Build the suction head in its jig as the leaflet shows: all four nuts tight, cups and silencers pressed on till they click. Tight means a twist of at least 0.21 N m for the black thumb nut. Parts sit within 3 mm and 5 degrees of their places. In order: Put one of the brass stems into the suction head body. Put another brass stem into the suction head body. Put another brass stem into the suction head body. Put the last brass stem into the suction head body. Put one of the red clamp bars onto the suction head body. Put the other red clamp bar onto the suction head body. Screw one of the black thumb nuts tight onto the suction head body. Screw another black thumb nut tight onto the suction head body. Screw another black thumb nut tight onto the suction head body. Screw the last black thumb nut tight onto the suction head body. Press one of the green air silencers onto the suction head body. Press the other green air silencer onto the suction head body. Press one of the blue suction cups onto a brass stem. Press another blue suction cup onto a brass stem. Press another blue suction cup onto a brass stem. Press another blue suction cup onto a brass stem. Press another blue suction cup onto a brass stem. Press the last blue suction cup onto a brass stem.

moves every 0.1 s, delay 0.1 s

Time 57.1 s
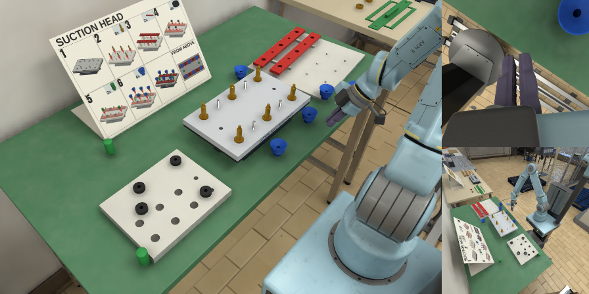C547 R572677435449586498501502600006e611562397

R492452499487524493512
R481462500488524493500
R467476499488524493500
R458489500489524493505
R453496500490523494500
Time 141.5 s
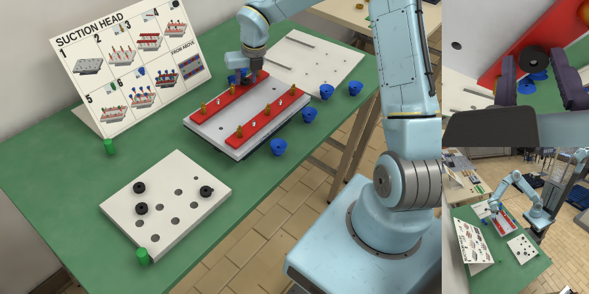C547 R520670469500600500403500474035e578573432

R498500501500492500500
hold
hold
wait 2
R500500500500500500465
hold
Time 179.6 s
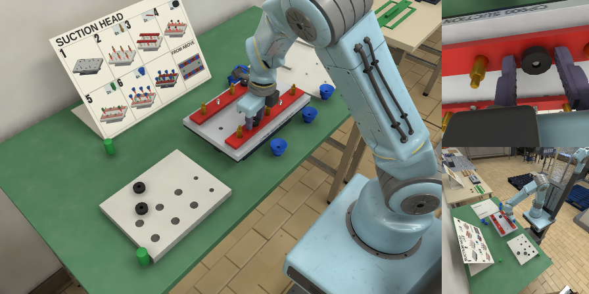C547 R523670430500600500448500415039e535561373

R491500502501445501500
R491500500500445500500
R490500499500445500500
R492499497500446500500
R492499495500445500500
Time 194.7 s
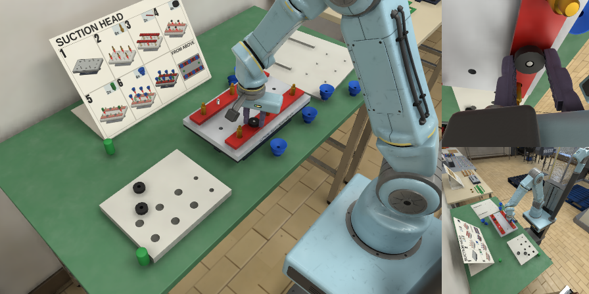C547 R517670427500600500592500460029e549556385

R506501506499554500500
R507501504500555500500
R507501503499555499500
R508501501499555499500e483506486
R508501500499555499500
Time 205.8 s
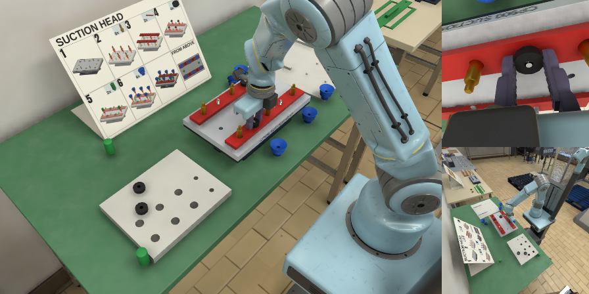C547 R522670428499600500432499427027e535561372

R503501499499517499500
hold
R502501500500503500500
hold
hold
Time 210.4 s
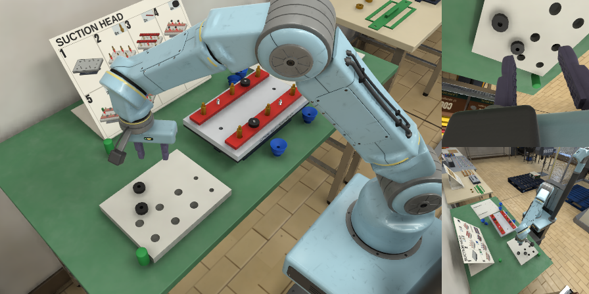C547 R454659385500600500600500503042e525568363

R481525489500453500500
R488535494500452501500
R495542498500452501500
R499541500500461501500
R501532500500476500500
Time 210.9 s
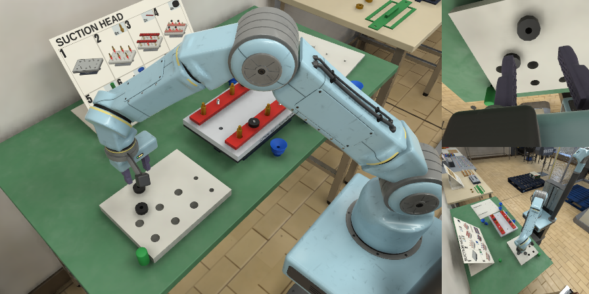C547 R447676381500600500560500580042e515578369

R501520499501488500500
R500509500
hold
hold
hold
R500504501499500500503
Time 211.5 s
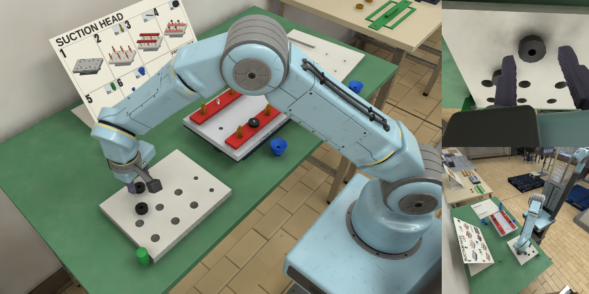C547 R447683380500600500546500589042e512583372

R501508502499500500496
R501510502
R501509501500499500460
R500505501500499500462
hold
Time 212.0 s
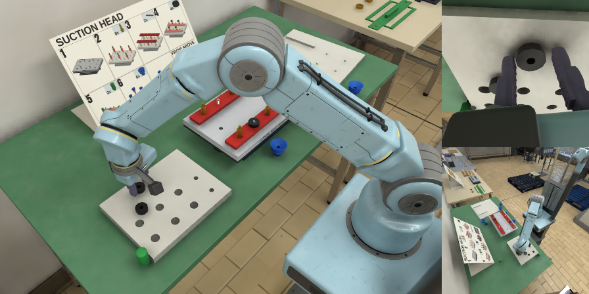C547 R447687381500600499546501589032e511584373

hold
hold
hold
R500499500
R500490500
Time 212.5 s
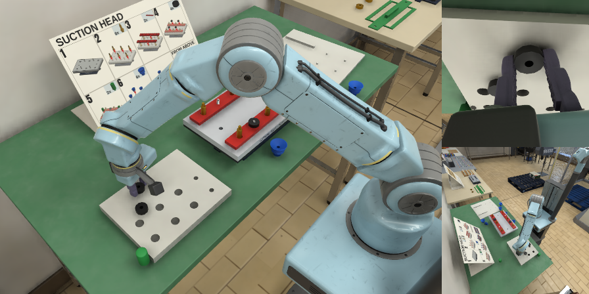C547 R447687381500600499546501589027e511585373

R500477500500498500500
R500464500500487501500
R501456500500476500500
R502453502500471500500
R504454505500468500500
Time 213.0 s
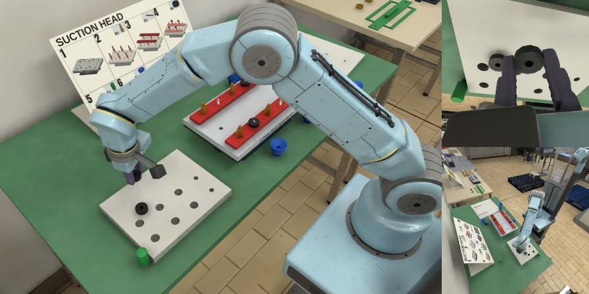C547 R447676381499600499533501594027e516578374

R511465513500468500500
R517476522500468500500
R524487531500468500500
R529495537500468500500
R532500540500468500500
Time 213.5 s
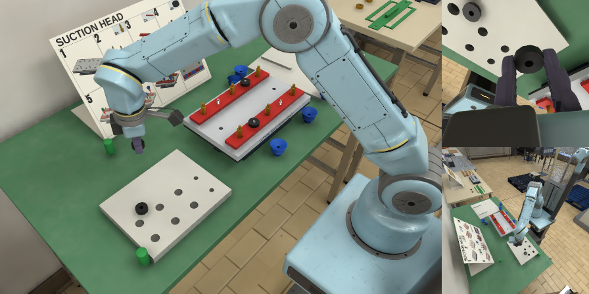C547 R454656391500600499468501595027e528569383

R532500540500468500500
R532500540501468500500
R532500541501468500500
R532500541500468500500
R532500541500469500500
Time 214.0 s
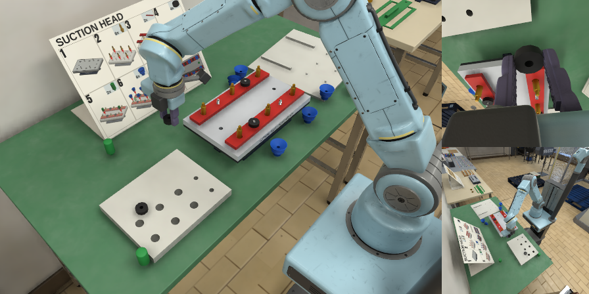C547 R472656413500600500420500559027e541564396

R533500541500469500500
R532500541500468500500
R532500540500468500500
R532502540500469499500
R529506537500469499500
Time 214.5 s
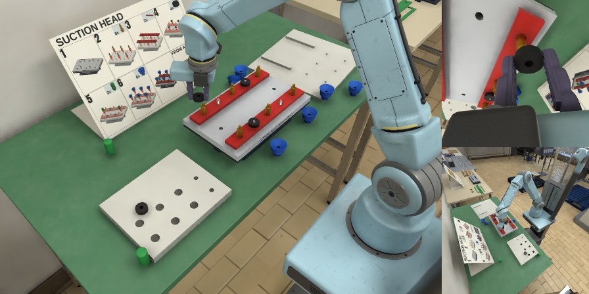C547 R487656433500600500400500509027e554562408

R524512531500470500500
R514518519500477500500
R506520508500484500500
R500513501500491500500
R500504499
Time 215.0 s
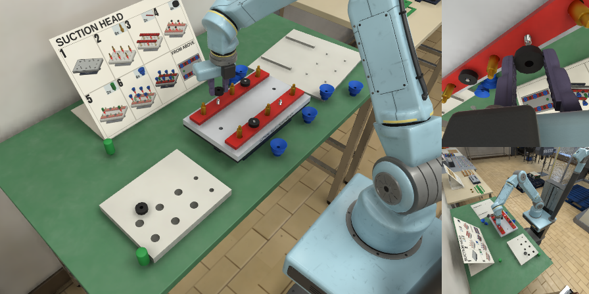C547 R500662449500600500408500460027e561566418

hold
R500500500
R500501501
R499504501
R499508501
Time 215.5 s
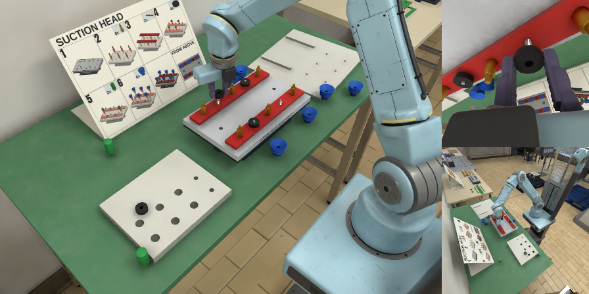C547 R500665449500600500411500455027e561567419

R499509500
R499508500
R500507500
R500507500
R500504500
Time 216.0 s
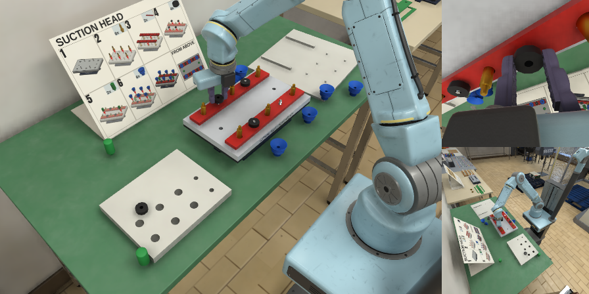C547 R499669449500600500411500455027e559569421

R500502500500502500500
R501502499500513500500
R501502498500526500500
R501501496500540500500
R500501495500550500500
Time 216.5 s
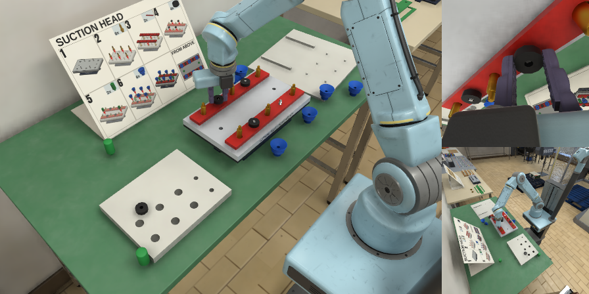C547 R499669448500600500402500480027e558568419

R499501494499555500500
R497501494500556500500
R496501495500555500500
R495501495500556500500
R494501497500555500500
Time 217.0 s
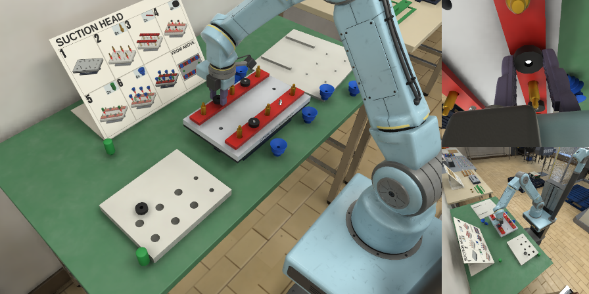C547 R499669445500600499433500574027e552565411

R493500498500555500500
R492500499500555500500
R492501501500556500500
R492501502500555500500
R493501503499554500500
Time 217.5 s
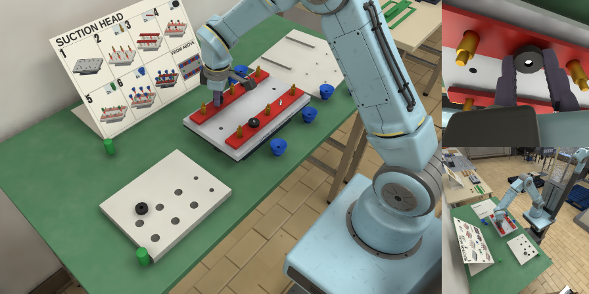C547 R496669444500600500521500598027e544565403

R493501505499555500500e482506486
R494501506500554500500
R496501507500555500500
R497501507500555501500
R498501507500554500500
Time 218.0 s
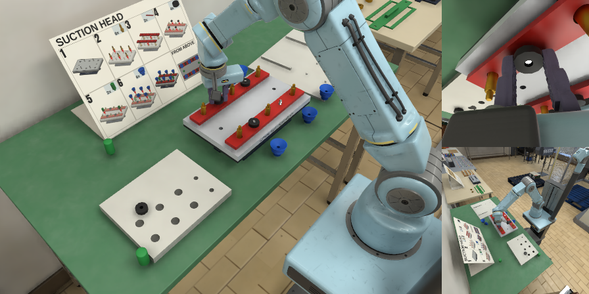C547 R493669446500600500598500522027e535568396

R500501507499555500500
R501501507500556501500
R502501506500555500500
R504501505500555500500
R504501504500554500500
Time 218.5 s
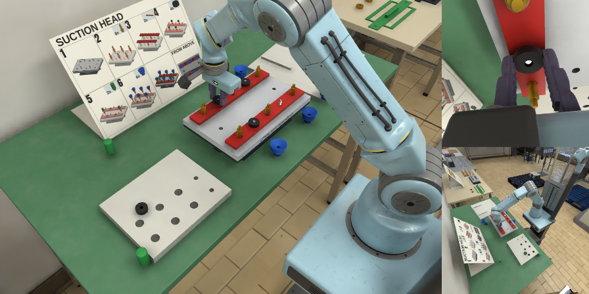C547 R494669449500600500575500434027e527572390

R505501503499555500500
R506502502499555500500
R506502500499555500500
R506502499499555499500
R505502497499555499500e479518482
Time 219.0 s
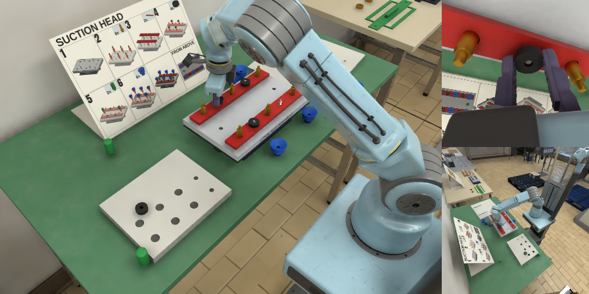C547 R497669451500600500481500402027e519577383

R504502496499556499500
R503502495499556499500
R502502494499553500500
R501502495499545500500
R500502496499533500500
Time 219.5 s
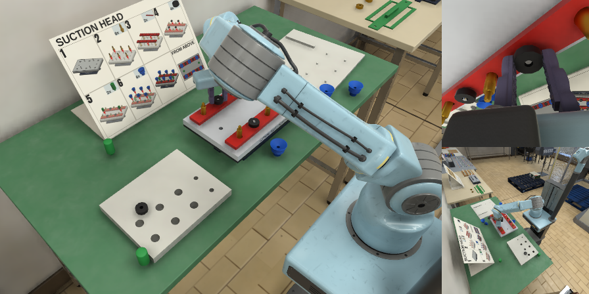C547 R500669448500600500404500474027e509587374

R499502497500519500500
hold
hold
R500502500499499500514
R501502500499497500512
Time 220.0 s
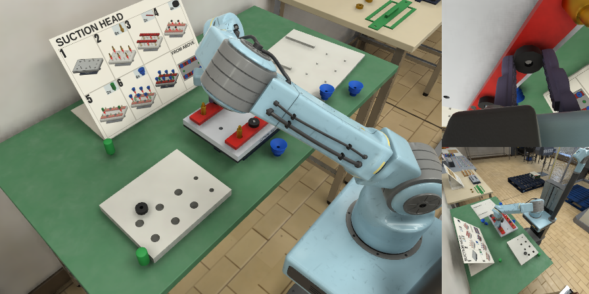C547 R500669448500600500400500497027e506591371

R503502502500487500500
R505500504500474500500
R503499507500460500500
R498500508501449501500
R494500507501446501500
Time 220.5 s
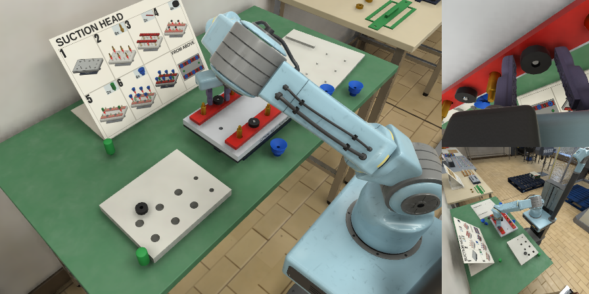C547 R501670450500600499412500453039e510586375

R493499506500445500500
R492499505500444500500
R492499503500445501500
R491499501500446501500
R491500499501445500500
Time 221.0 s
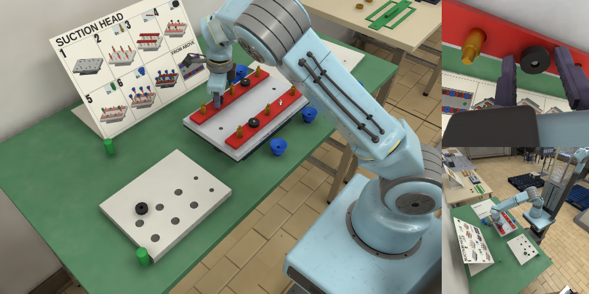C547 R497669452500600500498500400039e519578385

R491500497501446500500
R492499495500445501500
R493500495500445500500
R495500493500445500500
R496500491500446500500
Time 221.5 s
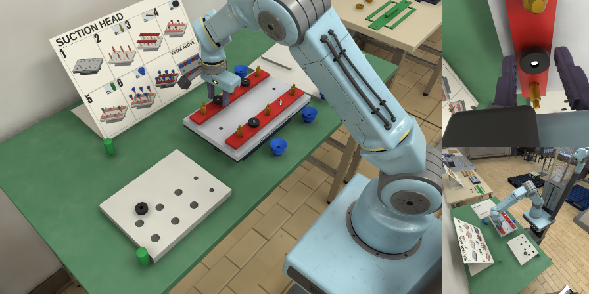C547 R492670450500600500585500448039e527572392

R498499492500446500500
R500500491501446500500
R502500491500446501500
R504500492500445500500
R505500493500445500500
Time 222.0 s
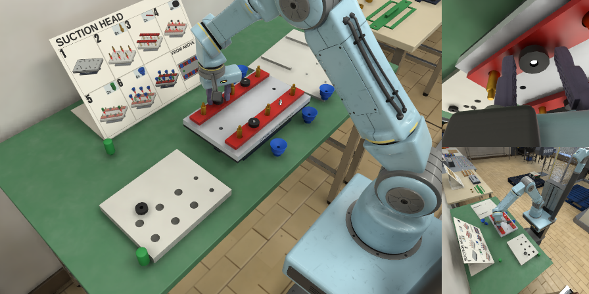C547 R492670445499600500593501538039e535568397

R506500494500446500500
R508500495501446500500
R508500497501445501500
R509499499500445501500
R509500502500445500500
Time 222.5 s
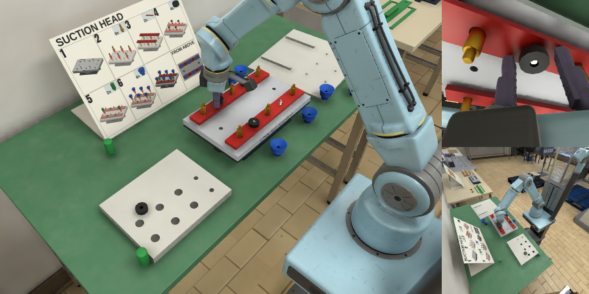C547 R496670442499600500504500600039e544565403

R509500503500445500500
R508500504500446500500
R507500506500445500500
R505500507500445500500
R504500508500445500500
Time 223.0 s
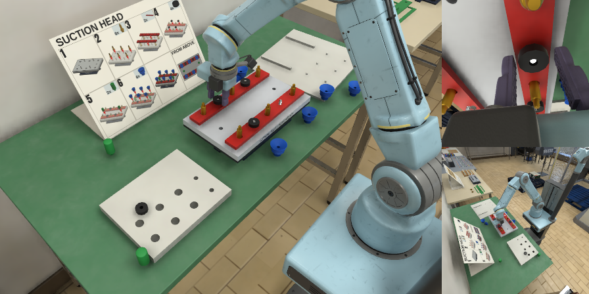C547 R500669445500600499415500553039e553565412

R502500509500446500500
R500500509500447500496
R497501507500456500500
R495500504500467500500
R497500501500482500500
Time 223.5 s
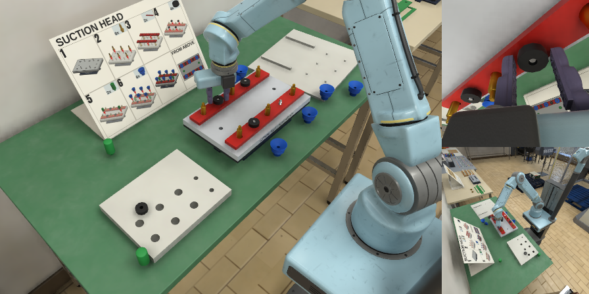C547 R500669449500600500406500465035e559569420

R499500500500494500500
hold
hold
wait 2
R500500500500500500465
hold
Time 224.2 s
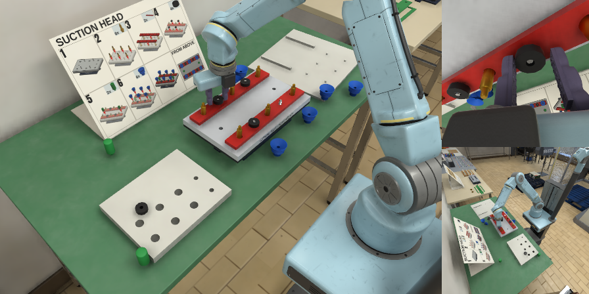C547 R499669449500600500411500455035e559570422

hold
hold
hold
hold
R500500499500507500500
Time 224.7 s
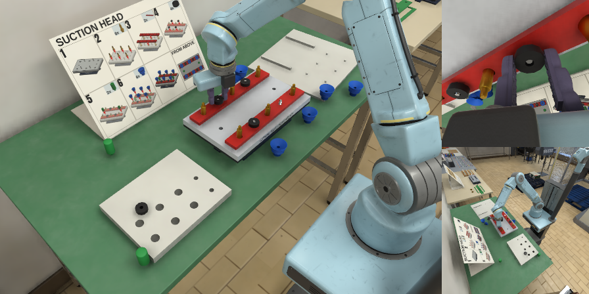C547 R499669449500600500411500455029e559570422

R501500498500519500500
R501501496500533500500
R500501495500546500500
R499501494500552500500
R497501494500555500500e486494481
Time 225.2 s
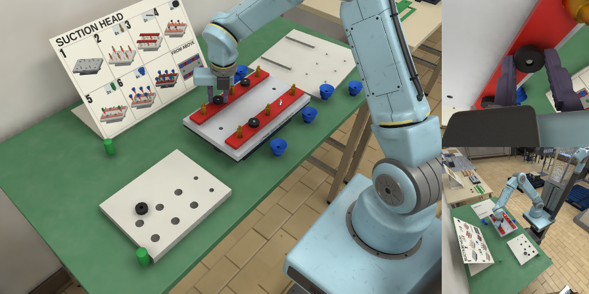C547 R500669447500600499401500511029e557568418

R496501494500555500500e485495481
R495501495500554500500e486496484
R494501497500555500500e485498485
R493501498500555500500
R492501499500555500500
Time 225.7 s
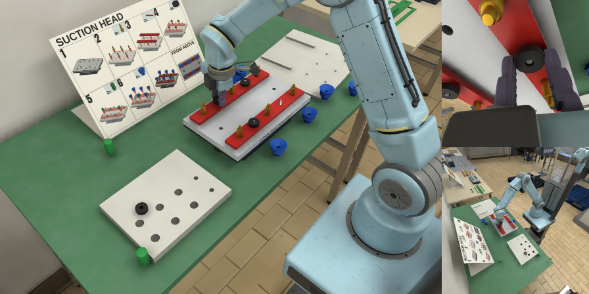C547 R498670444500600499458501591029e549565409

R492501501500556500500
R492501502500555500500
R493501504500555500500
R494501505500555500500
R495501506500555500500
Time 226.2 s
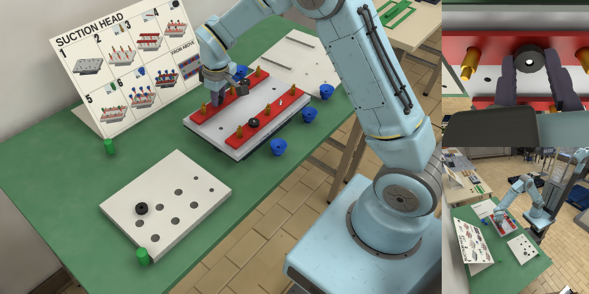C547 R494670444500600500558500582029e541566401

R496501507499555500500
R498501508499555500500
R499501508500555500500
R501501508500555500500
R503501508500555500500
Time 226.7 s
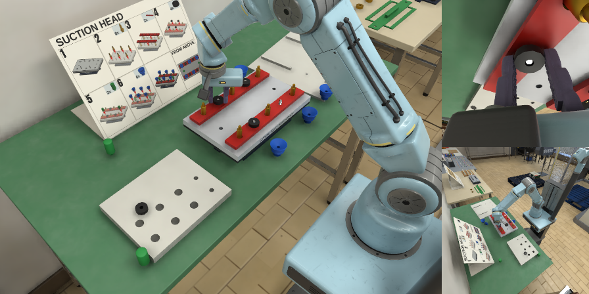C547 R493670447500600500600500491029e533569395

R504501507500555500500
R506501506499556500500e482510487
R507502505499555500500e482511487
R507502503499554499500
R508502502499555499500
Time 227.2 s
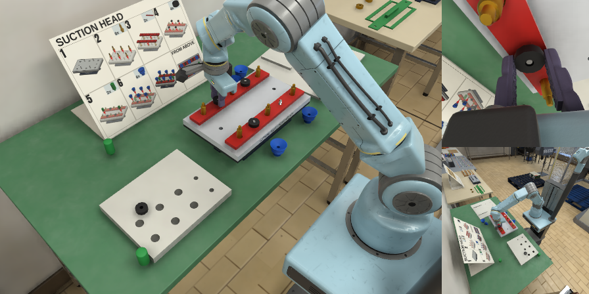C547 R495669450499600500542501409029e524573388

R508502500499555499500
R508502499499554499500
R508502497498554499500
R507502496498555499500
R506502495498555499500
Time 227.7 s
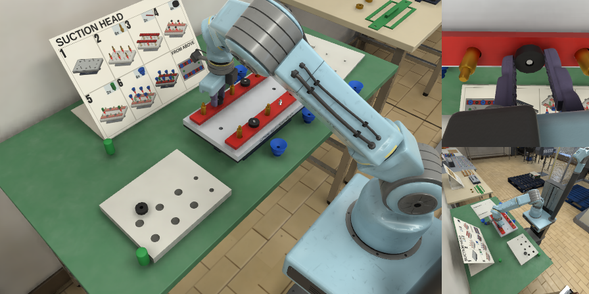C547 R498669451500600501452500412029e516580380

R505502494499555499500
R503502494499549500500
R502502495499540500500
R501502496499526499500
R500502498500511500500
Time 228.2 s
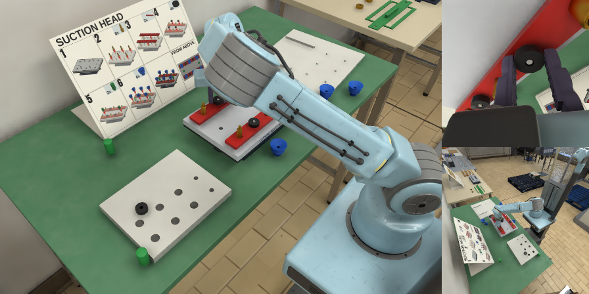C547 R500669448500600500400500492029e507589372

hold
hold
R500502499500499500515
R501502500500499500509
hold
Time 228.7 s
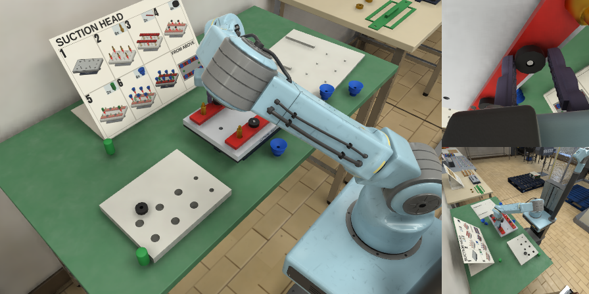C547 R500670448500600500400500497037e506591371

hold
R500500500500498500500
R502500502500487500500
R504500504500474500500
R502499506500461500500
